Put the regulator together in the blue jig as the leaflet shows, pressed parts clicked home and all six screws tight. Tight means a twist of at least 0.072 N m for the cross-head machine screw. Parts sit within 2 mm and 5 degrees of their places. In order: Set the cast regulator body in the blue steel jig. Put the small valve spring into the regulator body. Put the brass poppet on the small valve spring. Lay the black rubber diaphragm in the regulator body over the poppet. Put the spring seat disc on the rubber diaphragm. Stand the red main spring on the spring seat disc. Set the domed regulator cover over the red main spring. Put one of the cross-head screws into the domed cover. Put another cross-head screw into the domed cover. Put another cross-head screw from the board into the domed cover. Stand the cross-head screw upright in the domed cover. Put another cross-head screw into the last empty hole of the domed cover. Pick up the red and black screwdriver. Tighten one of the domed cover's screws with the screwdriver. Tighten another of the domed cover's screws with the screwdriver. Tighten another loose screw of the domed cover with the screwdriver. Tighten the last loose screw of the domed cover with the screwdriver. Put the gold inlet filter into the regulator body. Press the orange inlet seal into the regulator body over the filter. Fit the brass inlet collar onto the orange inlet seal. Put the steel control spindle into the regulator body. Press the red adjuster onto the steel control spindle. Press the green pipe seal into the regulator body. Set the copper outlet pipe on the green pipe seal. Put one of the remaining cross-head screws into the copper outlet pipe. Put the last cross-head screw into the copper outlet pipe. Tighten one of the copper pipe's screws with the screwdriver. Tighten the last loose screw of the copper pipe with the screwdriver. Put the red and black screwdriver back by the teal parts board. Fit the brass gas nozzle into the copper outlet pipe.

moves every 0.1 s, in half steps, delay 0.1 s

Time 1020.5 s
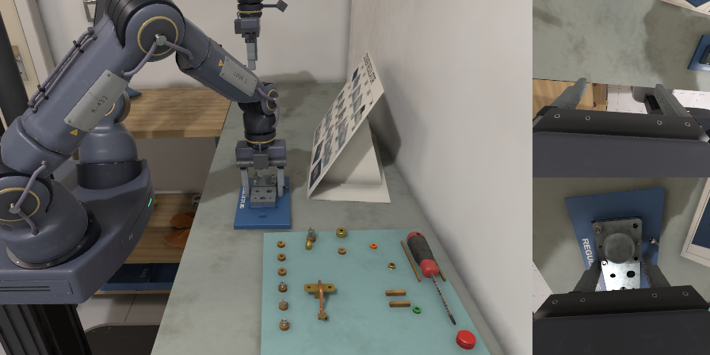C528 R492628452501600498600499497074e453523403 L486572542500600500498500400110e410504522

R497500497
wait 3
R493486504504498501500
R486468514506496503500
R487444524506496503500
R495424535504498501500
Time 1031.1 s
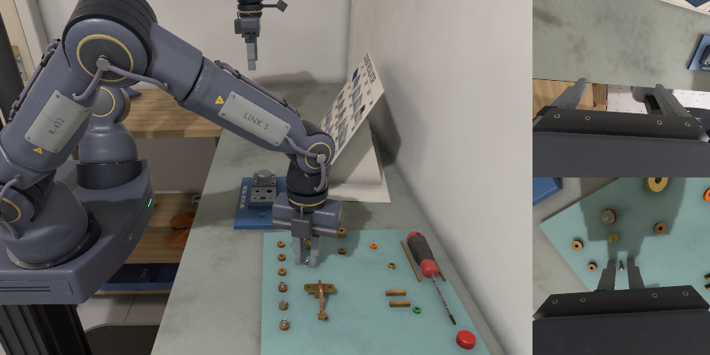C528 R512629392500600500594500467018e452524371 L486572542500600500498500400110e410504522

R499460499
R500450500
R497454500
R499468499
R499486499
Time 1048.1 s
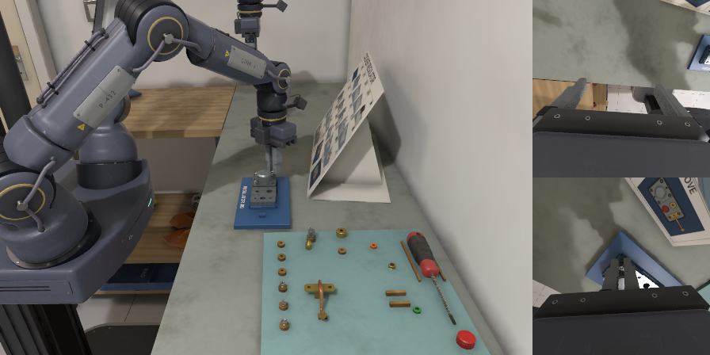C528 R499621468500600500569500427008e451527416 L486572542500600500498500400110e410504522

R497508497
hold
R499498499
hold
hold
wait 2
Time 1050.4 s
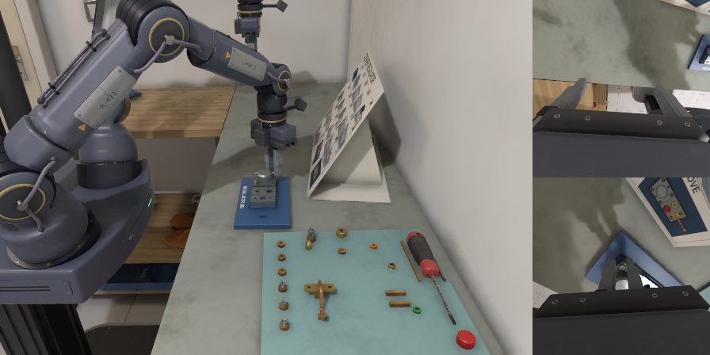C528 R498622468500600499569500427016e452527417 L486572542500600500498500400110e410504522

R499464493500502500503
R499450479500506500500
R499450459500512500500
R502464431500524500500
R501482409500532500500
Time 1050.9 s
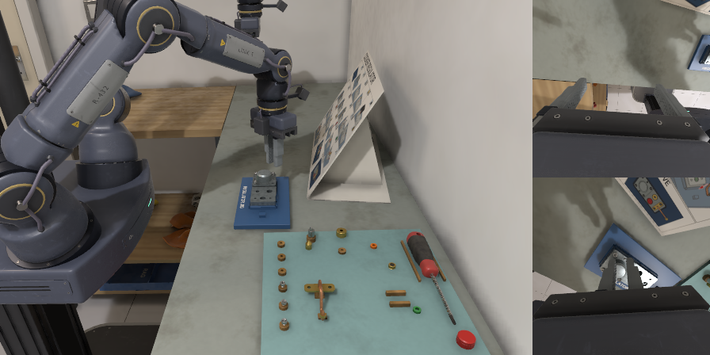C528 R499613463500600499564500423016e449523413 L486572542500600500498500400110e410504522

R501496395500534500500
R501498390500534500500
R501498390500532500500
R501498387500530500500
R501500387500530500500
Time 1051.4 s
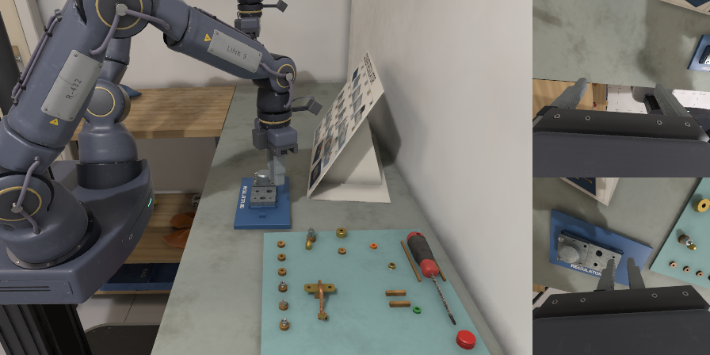C528 R500612436500600500539500408019e444515398 L486572542500600500498500400110e410504522

R502500385500532500500
R501498390500532500500
R502498391500530500500
R502498388500530500500
R502498388500530500500
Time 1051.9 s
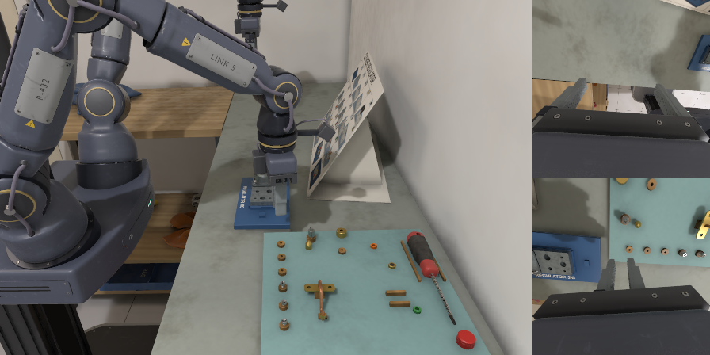C528 R500612408500600500512500401019e439511384 L486572542500600500498500400110e410504522

R499500388500532500500
R501504390500532500500
R502516400500530500500
R502528414500524500500
R499536445500514500500
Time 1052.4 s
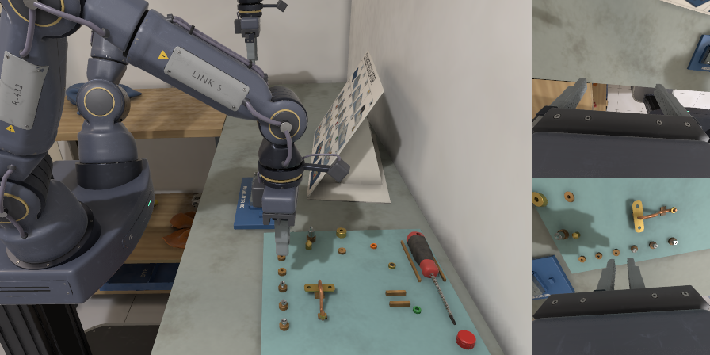C528 R501614381500600501485501401019e437510374 L486572542500600500498500400110e410504522

R499536473499506499500
R499524493
hold
hold
hold
hold
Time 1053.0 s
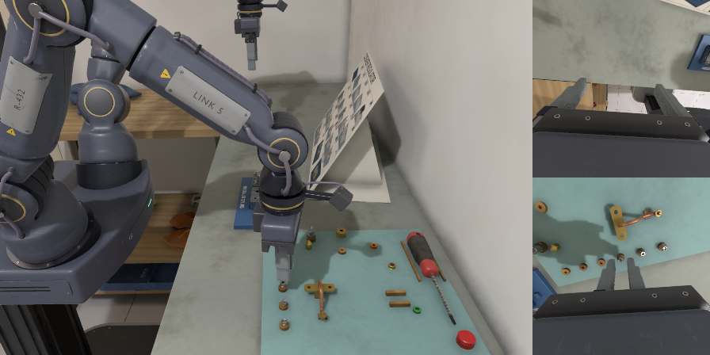C528 R501620375500600500481500402019e439513372 L486572542500600500498500400110e410504522

hold
hold
R499498501
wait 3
R499514499
R497528500
R497534500
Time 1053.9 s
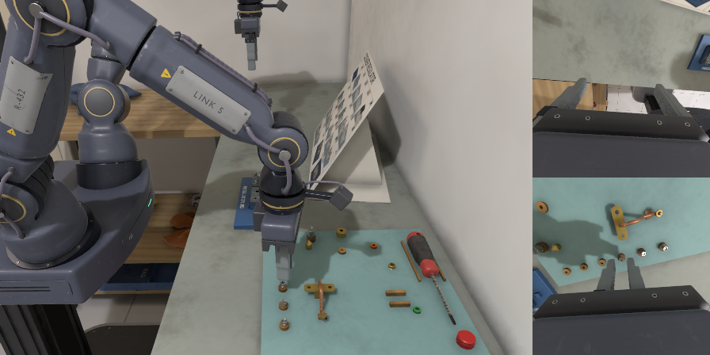C528 R501621376500600500481500402019e440513372 L486572542500600500498500400110e410504522

R497526500500500500493
R499518499
hold
R499500499500500500500
hold
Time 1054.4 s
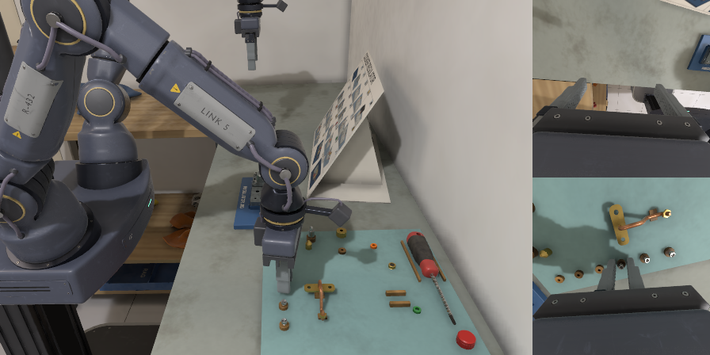C528 R501627376500600500481500402012e443516373 L486572542500600500498500400110e410504522

R497500500500500500488
hold
hold
R499500499
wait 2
R497482500
R499462501500502500500
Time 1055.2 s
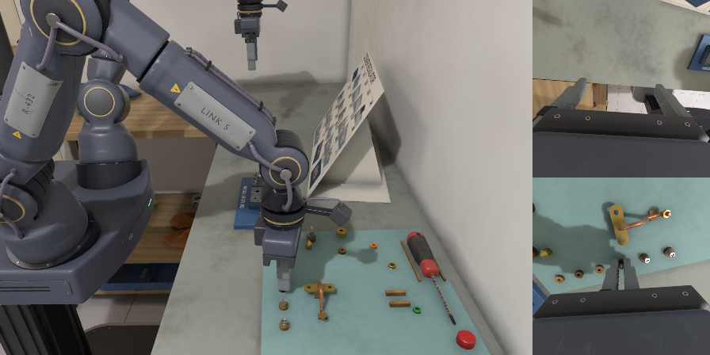C528 R501627376500600500481500402008e443516373 L486572542500600500498500400110e410504522

R499432507500510500500
R497416520500518500500
R497426554500522500500
R495454586500524500500
R495480606500524500500
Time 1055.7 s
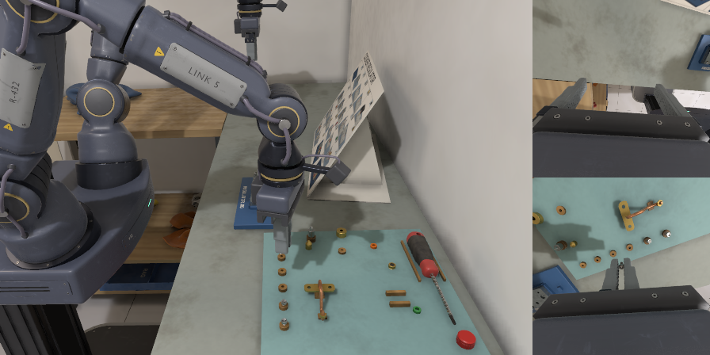C528 R501611383500600500469500405008e436510375 L486572542500600500498500400110e410504522

R493492610500524500500
R492500612501522501500
R492500609500522500500
R493500610501522499500
R495498612501522499500
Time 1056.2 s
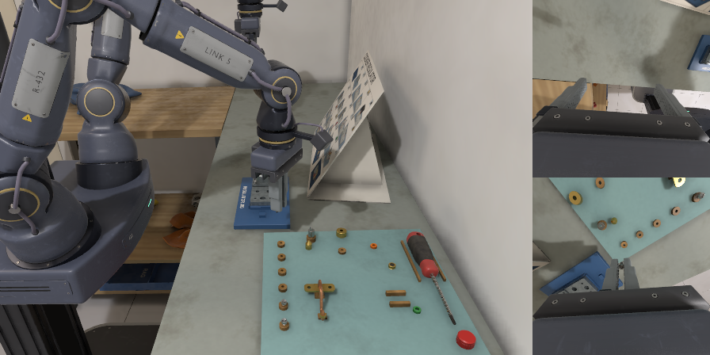C528 R500609412500600499449499414008e437509388 L486572542500600500498500400110e410504522

R495498609501520499500
R493498610500520500500
R492500609500522500500
R492504609503522500500
R494518602503520500500
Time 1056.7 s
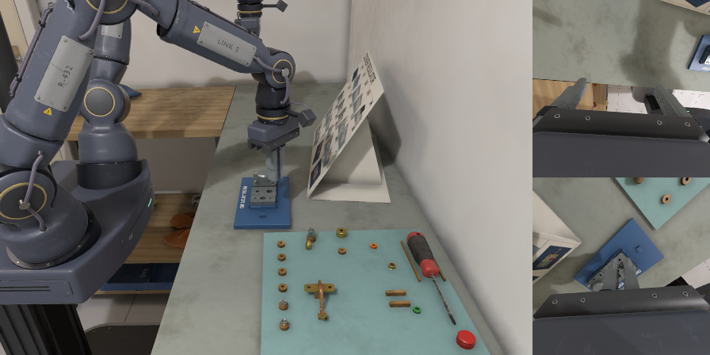C528 R499610443500600500432500426008e439513409 L486572542500600500498500400110e410504522

R495532589500518500500
R497540557
R497538525501504499500
R499524504
hold
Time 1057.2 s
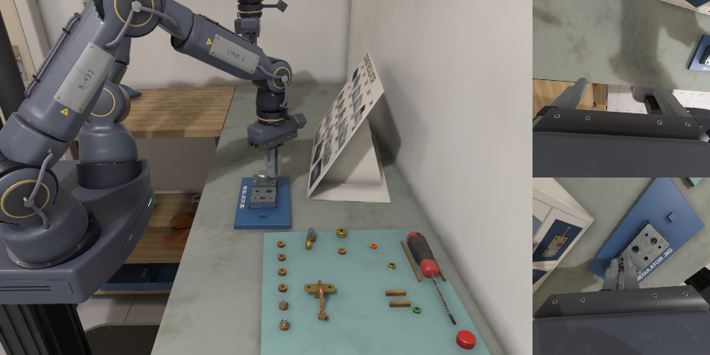C528 R498618456500600500426500432008e442519419 L486572542500600500498500400110e410504522

hold
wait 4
R499498496
hold
hold
hold
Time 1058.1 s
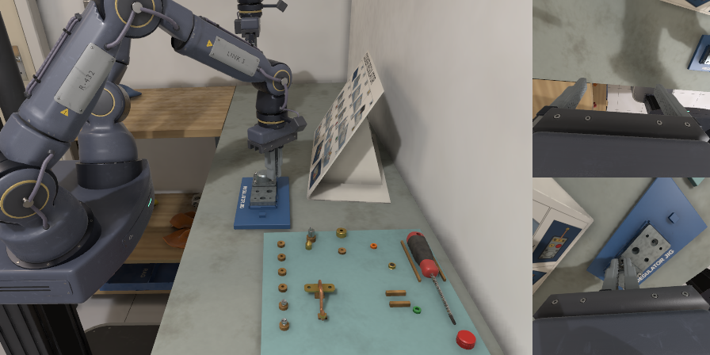C528 R498618456500600500426500432008e442519419 L486572542500600500498500400110e410504522

hold
R497502497
R496506496
R496508496
R497508497
R499510499
R499510499
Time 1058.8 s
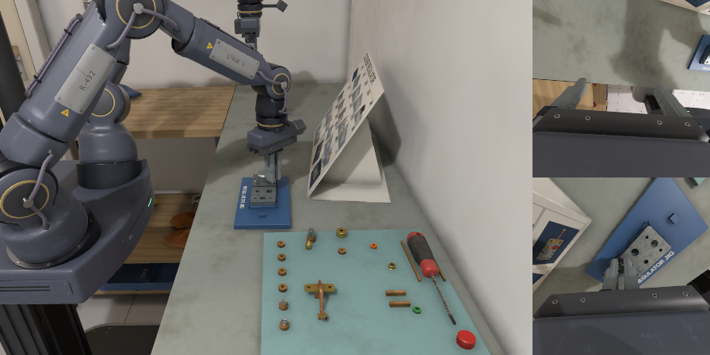C528 R498620456500600500426500432008e443520419 L486572542500600500498500400110e410504522

R497508500
R497508500
hold
hold
hold
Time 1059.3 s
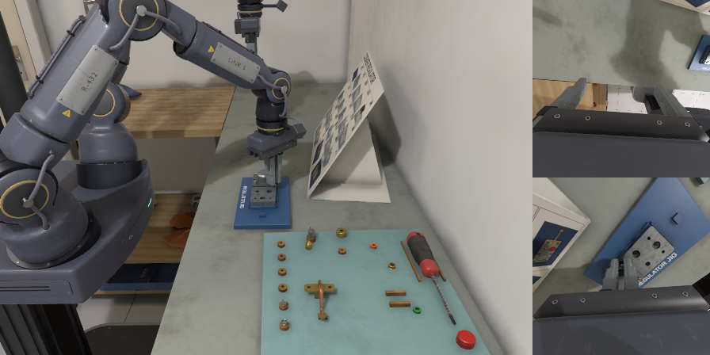C528 R498622456500600500426500432008e443520420 L486572542500600500498500400110e410504522

hold
hold
hold
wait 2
R497498497500500500515
R497498497500500500508
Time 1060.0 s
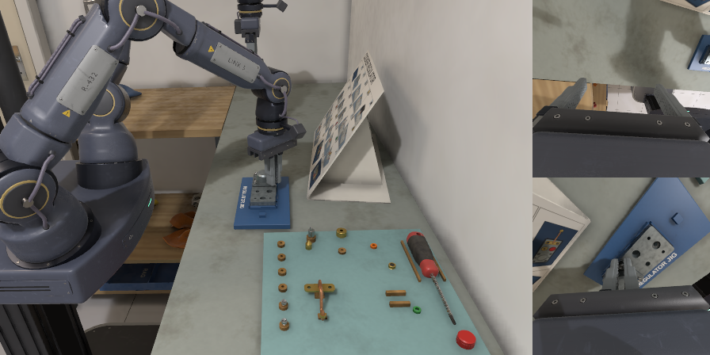C528 R498622456500600500426500432008e443520420 L486572542500600500498500400110e410504522

hold
R499498499
hold
hold
hold
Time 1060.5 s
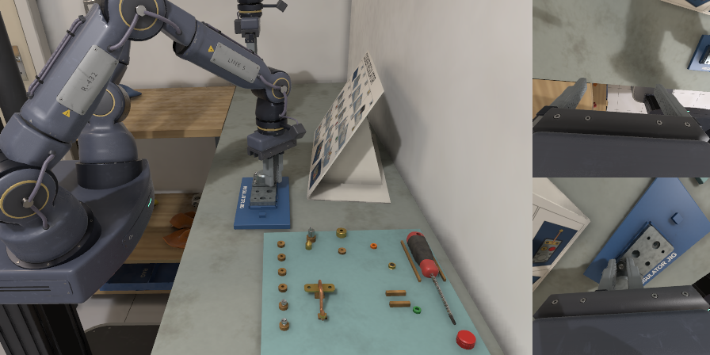C528 R498622456500600500426500432016e443520420 L486572542500600500498500400110e410504522

hold
R499480499
R501462496
R511452480501504499500
R527454459503510497500
R547470434504520493500
R563488418504526490495
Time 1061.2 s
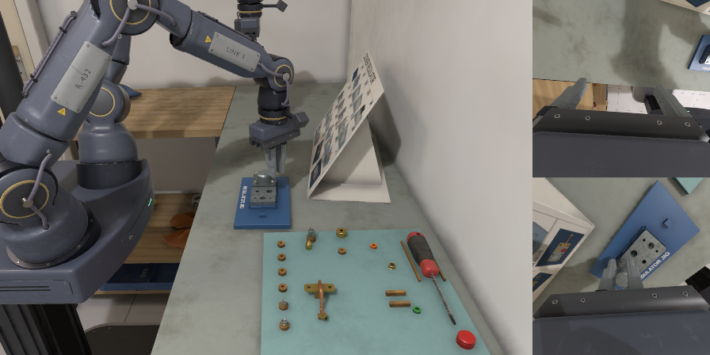C528 R502613451501600501423502436016e442517414 L486572542500600500498500400110e410504522

R569502410506526492500
R569504410506524492500
R570504406506524492505
R567504409504522490500
R570504406504522490500
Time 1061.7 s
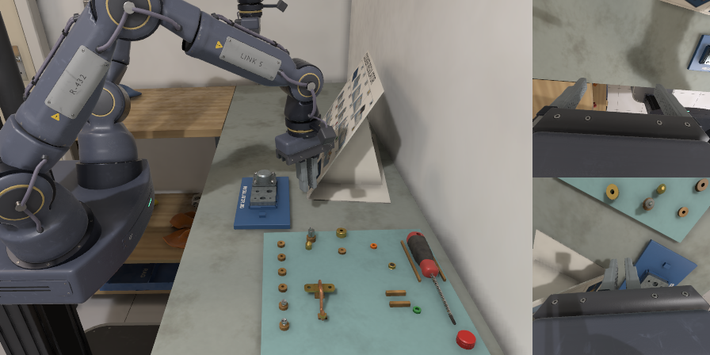C528 R518613431509600504412510453011e447518406 L486572542500600500498500400110e410504522

R570506409504522490500
R569504407506522492500
R569504407506522492500
R566504410506522492500
R566504410504524490500
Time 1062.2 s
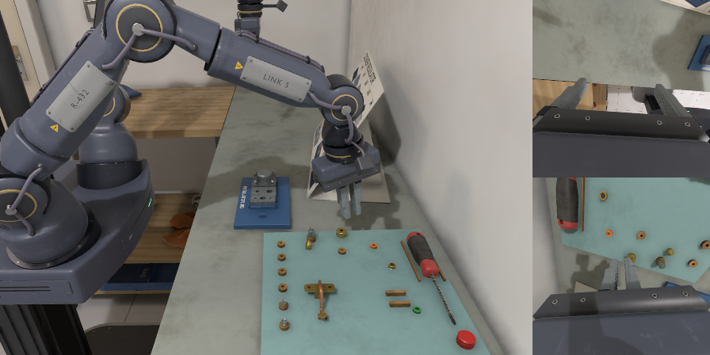C528 R536615407517598506406518472011e455525396 L486572542500600500498500400110e410504522

R567504409504524490500
R571504407504524490500
R569506410504524490500
R564508414506526489500
R546512435504518493500
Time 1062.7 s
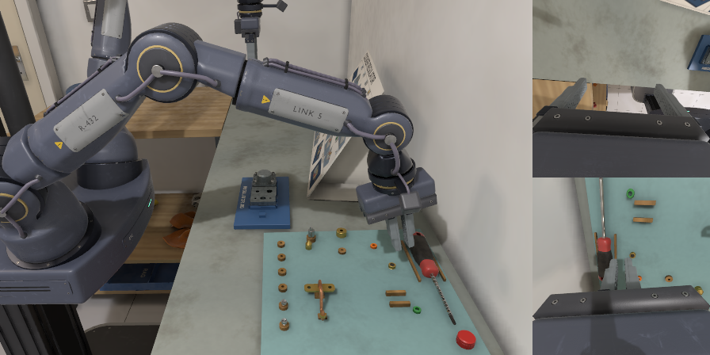C528 R554616384526597506404526493011e464537386 L486572542500600500498500400110e410504522

R530512459
R514508480
hold
hold
hold
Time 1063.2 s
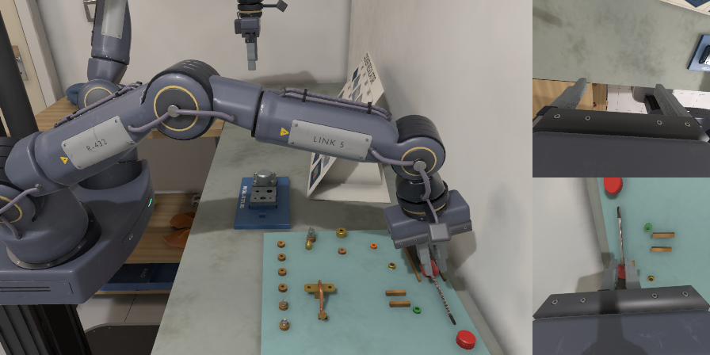C528 R562619374529596505404529501011e469547381 L486572542500600500498500400110e410504522

hold
hold
hold
R497498500
hold
R499498501
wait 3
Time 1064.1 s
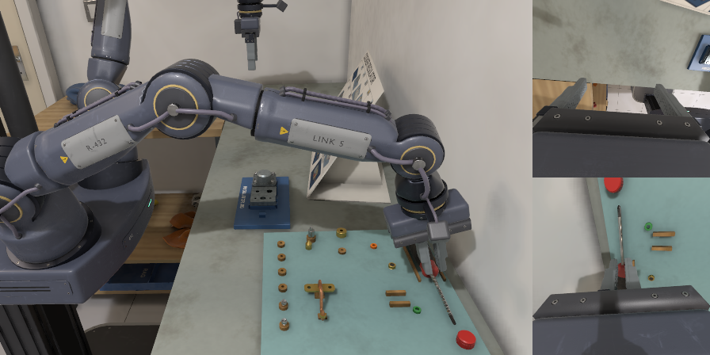C528 R562619374529596505404529501011e469547381 L486572542500600500498500400110e410504522

R500510500
R503522500
R507534501
R508536503
R508532503
R504522501
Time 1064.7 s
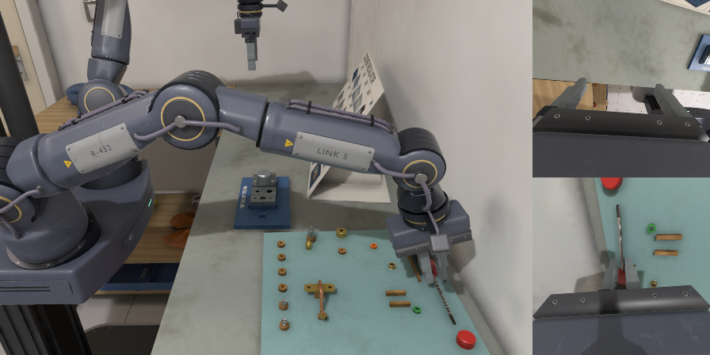C528 R564626375529596505404529501011e471553382 L486572542500600500498500400110e410504522

R501510499
hold
R497500500
hold
R497498500500500500489
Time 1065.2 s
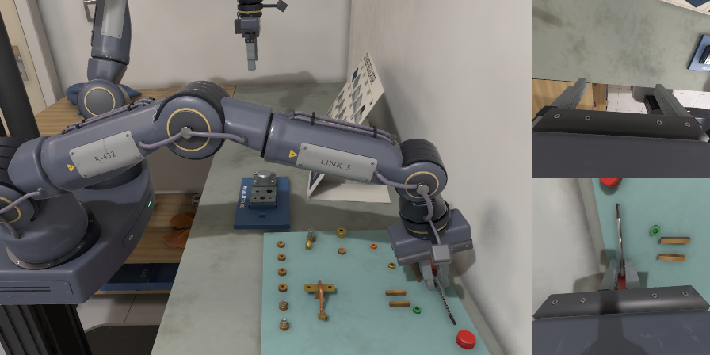C528 R565628375529596505404529501011e472554381 L486572542500600500498500400110e410504522

hold
hold
hold
hold
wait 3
R499482499 L496496479494500500500
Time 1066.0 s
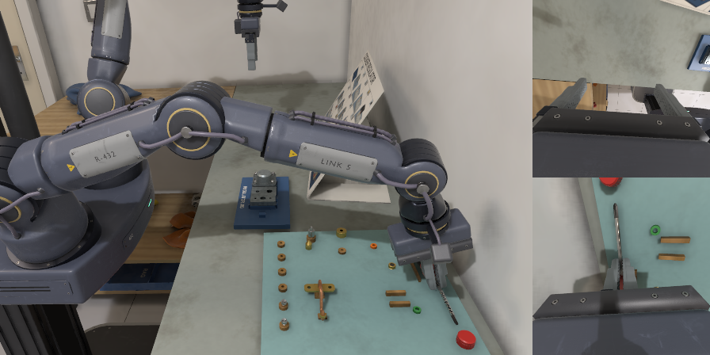C528 R565628375529596505404529501005e472554382 L486572542500600500498500400110e410504522

R499462499 L492494455489500500500
R497432500 L488490419480500500500
R490412504501500499500 L484488392472500500460
R466412520507500499500 L483486377469500500460
R437430536514500500500 L481486375467500501460
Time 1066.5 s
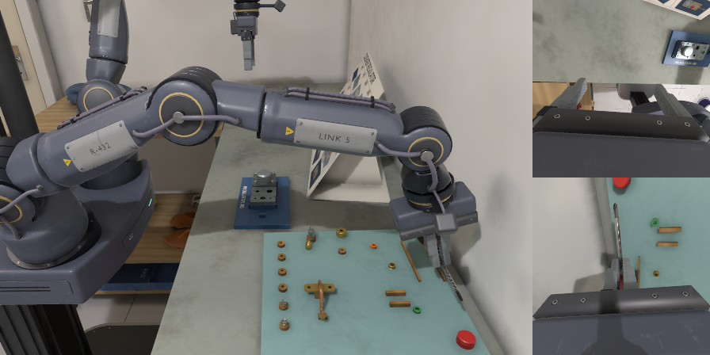C528 R564614375529595506404529501005e470549382 L484570524500599484498484401110e407503521

R416450552520500500500 L483484371467500501500
R406466559523500500500 L483484374466500500460
R402474563524500502500 L484484375466500500471
R402476560524500502500 L485484377466500500500
R402476560523500500500 L484484375465500501500
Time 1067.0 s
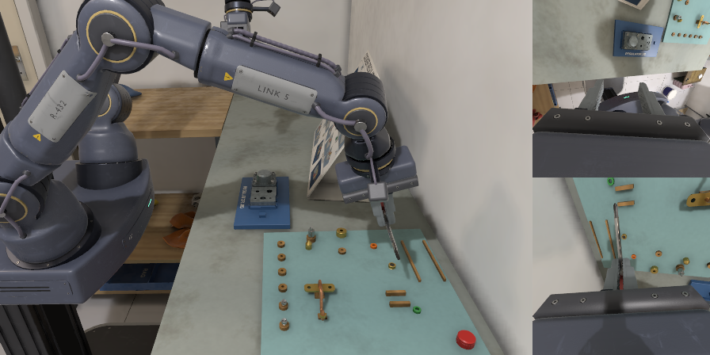C528 R542604389530593522405529507005e453523380 L480567492499590457498457410055e403502520

R401476561523500500500 L483482374465500501500
R402476563524500502500 L483482374466500500500
R402476563524500502500 L485482380469500500500
R405476560523500500500 L488486408475500500500
R402474560523500500500 L491490436480500500500
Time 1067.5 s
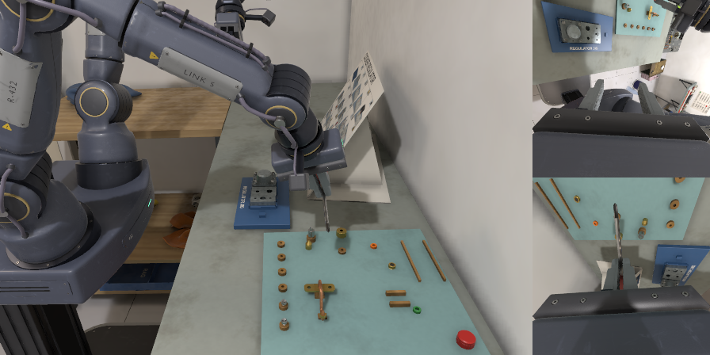C528 R518598405530586541405527513005e434509374 L476563461498575434499434425055e402501519

R405476560523500503500 L493494470
R405476560524500502500
R405476560523500500500
R403474559523500500500 L500500500
R405474557523500500500
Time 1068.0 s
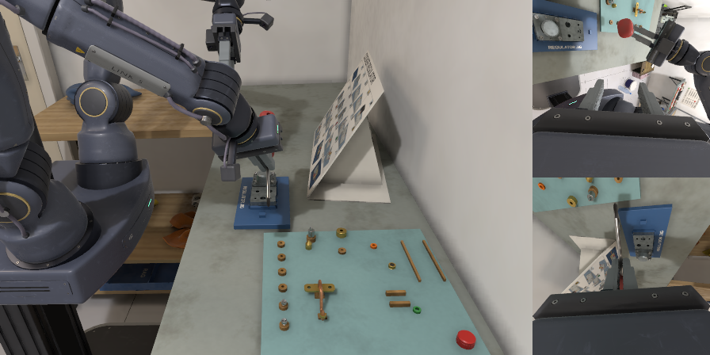C528 R493592421530577557405524519005e416502368 L475562456498571429499429429055e403501519

R410476554521500502500
R429482545517500500500
R453486529511500500500
R476492513
R490496504
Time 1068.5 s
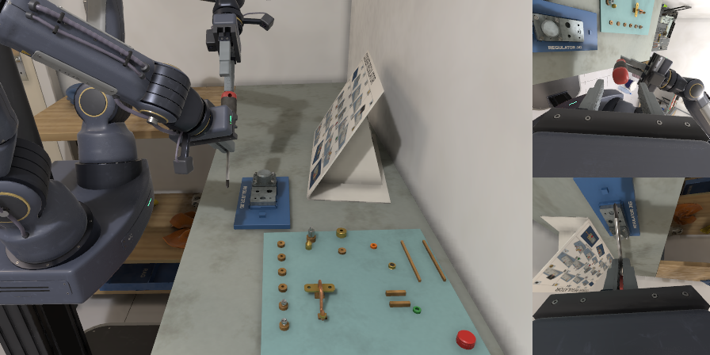C528 R476587432530568567405521522005e403501364 L475562456498571429499429429055e403501519

L497498500
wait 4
L499500501
hold
hold
hold
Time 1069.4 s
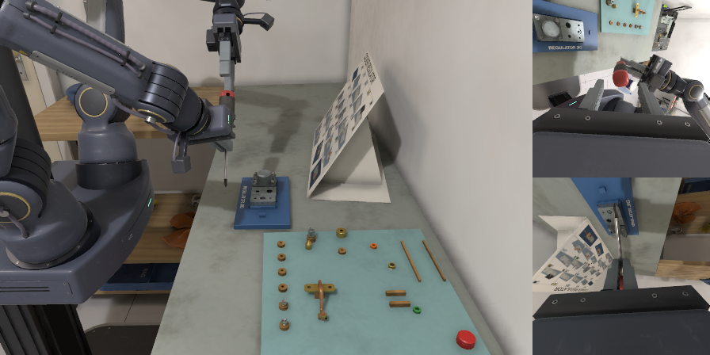C528 R475587432530568567405520522005e402501364 L475562456499571429499429429055e403501519

L497508491
L497518480
L495534463503500500500
L495546452
L496554445
L496552448
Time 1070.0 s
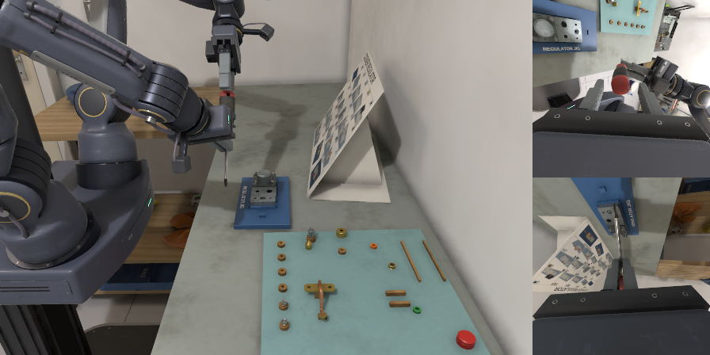C528 R475587432530568567405520522005e402501364 L475570448498572430499430428055e409502518

L496540459
L497526475
L497514486
L497508491
hold
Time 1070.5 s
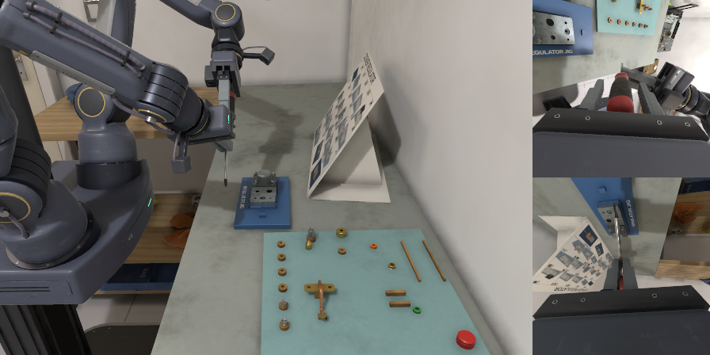C528 R475587432530568567405520522005e402501364 L475578440499572430499430428055e414503516

hold
L499498501500500500460
L499498501500500500460
L497498500500500500460
hold
L497500500500500500460
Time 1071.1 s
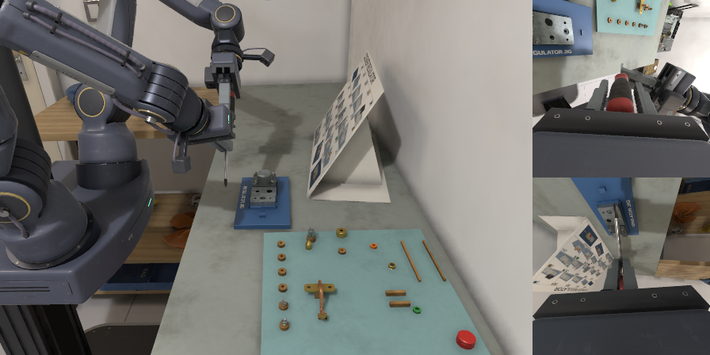C528 R475587432530568567405520522005e402501364 L475578440498572430499430428034e415503516

hold
hold
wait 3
R497498500501500499519
hold
hold
